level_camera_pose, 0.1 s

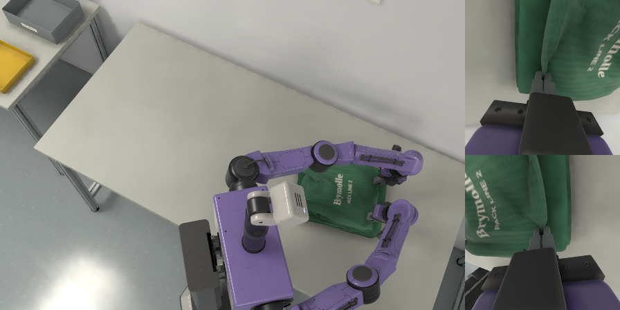R 536 1699 603, -23 94 26, 92 29 -25, 7. L 581 1701 752, -28 96 7, -92 -29 24, 6. Base. Camera 2582, 0 89 45, 100 -1 0
R634925401477594526592529475007 L645925438472596507408471524006 B500500500

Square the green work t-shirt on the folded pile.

R635925401478594526593529475006 L646926438472596507407471524005
